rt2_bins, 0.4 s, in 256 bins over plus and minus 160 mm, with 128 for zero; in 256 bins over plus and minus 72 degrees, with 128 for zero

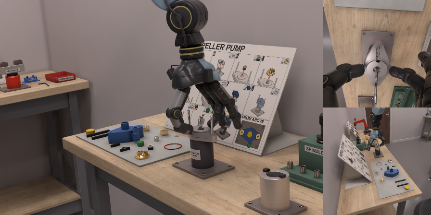R 684 -452 953, 2 -8 -100, 96 27 0, 48, tips 0 -37 160, 30 94 176, 0 34 162, -30 94 176. Base. Camera 226 -1651 1334, 28 93 -24, 95 -31 -8

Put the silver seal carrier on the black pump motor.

0 129 128 128 128 128 128 167 128 120 134 128 131 126 128 140 135 128 132 126 128 128 128
